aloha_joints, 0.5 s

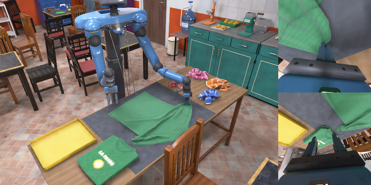R joints 3 20 118 -6 -113 9, 572 -259 1043, 41 -11 -90, 26 97 0, 50. L joints 20 31 60 1 -84 35, 616 409 825, 13 3 -99, -82 57 -9, 4. Torso joints 701. Base. Camera 1822 -590 1981, -76 34 -56, 42 90 -3
[0.354, 0.549, 1.047, 0.016, -1.459, 0.615, 0.04, 0.046, 0.345, 2.051, -0.097, -1.964, 0.156, 0.53, 0.701, 0.000, 0.000, 0.000]

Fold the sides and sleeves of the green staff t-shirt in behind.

[0.393, 0.510, 1.113, 0.010, -1.484, 0.664, 0.02, 0.045, 0.345, 2.051, -0.097, -1.963, 0.157, 0.53, 0.701, -0.015, 0.035, -0.081]
